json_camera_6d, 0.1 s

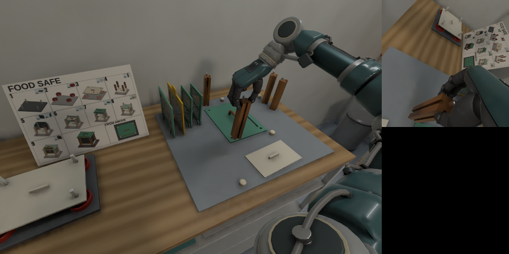R 167 -73 585, 1 74 67, -98 15 -15, 18, tips 15 28 124, 23 61 125, 6 61 125, -10 41 57, -22 41 52. Base. Head -39 42. Camera 566, 0 -74 -67
{"arm": {"position": [0.167, -0.073, 0.585], "rotation": [0.212, 0.653, -0.727, -0.977, 0.149, -0.152], "gripper": 0.018, "thumb": [0.015, 0.028, 0.124], "index": [0.023, 0.061, 0.125], "middle": [0.006, 0.061, 0.125], "ring": [-0.010, 0.041, 0.057], "little": [-0.022, 0.041, 0.052]}, "base": [0.000, 0.000, 0.000], "head": [-0.683, 0.735]}

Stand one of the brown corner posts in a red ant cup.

{"arm": {"position": [0.140, -0.079, 0.569], "rotation": [0.056, 0.673, -0.737, -0.998, 0.045, -0.035], "gripper": 0.004, "thumb": [0.019, 0.057, 0.113], "index": [0.021, 0.046, 0.119], "middle": [0.005, 0.048, 0.119], "ring": [-0.010, 0.042, 0.056], "little": [-0.022, 0.042, 0.051]}, "base": [0.000, 0.000, 0.000], "head": [-0.683, 0.735]}
